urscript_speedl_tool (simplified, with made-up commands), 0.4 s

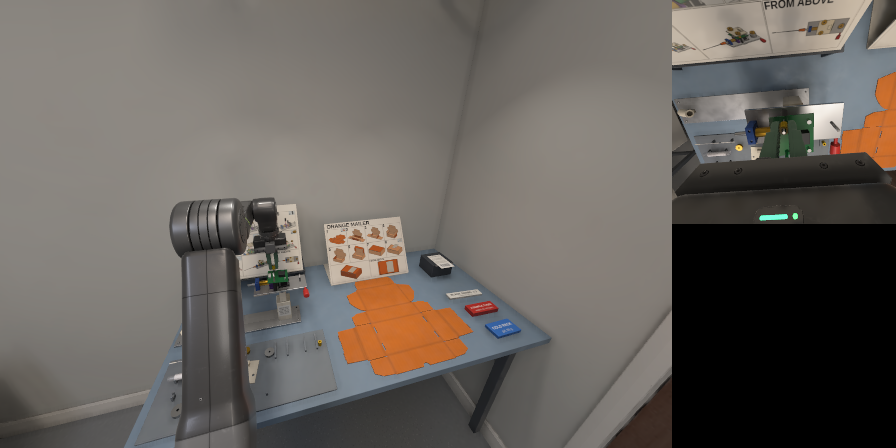R -234 478 707, 0 100 0, 97 0 25, 11. Camera 707, 0 40 92, 100 0 0

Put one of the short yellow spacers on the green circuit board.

speedl(in_tool([0.000, 0.000, 0.030, 0.00, 0.00, 0.00]), a=5)
rq_move(255)
